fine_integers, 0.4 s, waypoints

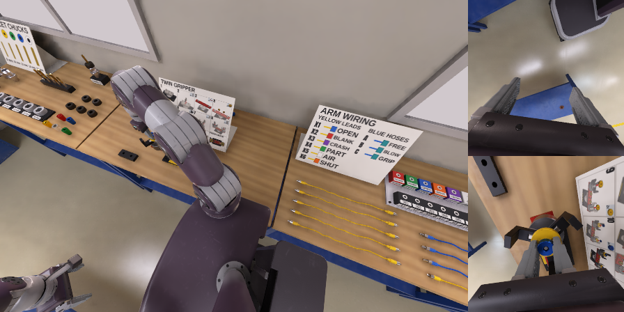R 505 -388 163, 0 0 -100, -12 -99 0, 27. L 398 195 146, 0 0 -100, -84 54 0, 89. Base. Head -69 61. Camera -34 -63 828, 17 -46 -87, -93 -36 0
50521,-38771,16333,31356,-1871,-17,2669,39809,19482,14606,-15112,27531,7,8930,0,0,0,-12071,10581

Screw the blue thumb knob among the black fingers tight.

50612,-38742,16309,31363,-1872,-33,3769,39819,19491,14601,-15119,27545,10,8930,-10,1,1,-12064,10581
